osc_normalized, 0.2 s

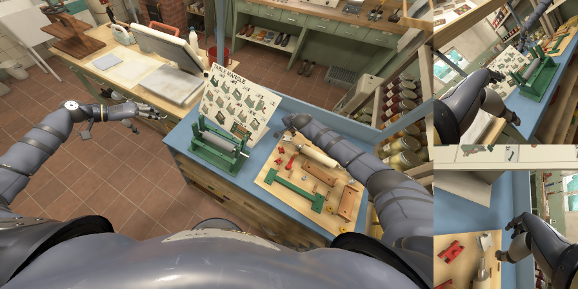R 632 -351 90, 7 -46 -88, 95 30 -8, 37, tips 15 12 124, 15 83 125, 6 44 74, -10 40 66, -21 39 59. L 499 309 251, 18 -40 -90, -38 82 -44, 96, tips 15 12 123, 21 -106 124, 4 -106 125, -13 -107 122, -28 -104 102. Base. Camera 118 4 747, 52 3 -85, 6 -100 0

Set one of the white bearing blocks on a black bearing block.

[-0.025, -0.015, -0.001, -0.110, -0.082, -0.313, 0.39, 0.006, 0.042, 0.000, 0.008, -0.050, 0.000, -0.004, -0.001, -0.018, 0.002, 0.005, -0.015, 0.002, 0.000, -0.018, 0.000, 0.000, 0.000, 0.000, 0.000, 0.000, -1.00, 0.000, 0.000, 0.000, 0.000, 0.000, 0.000, 0.000, 0.000, 0.000, 0.000, 0.000, 0.000, 0.000, 0.000, 0.000, 0.000, 0.000, 0.000]
